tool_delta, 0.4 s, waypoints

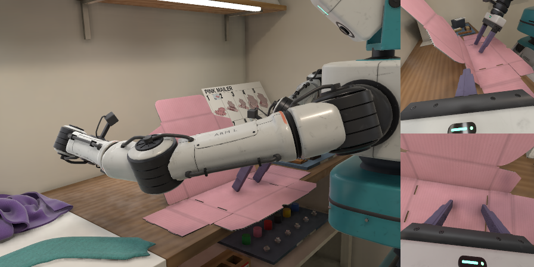R 125 361 1031, -37 85 37, 70 0 71, 89. L -122 295 939, 69 49 54, 62 0 -79, 0. Base. Camera 380, -1 20 98, 100 4 0

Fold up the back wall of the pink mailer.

R492500511500497499500 L491513458507491495514 B500500500
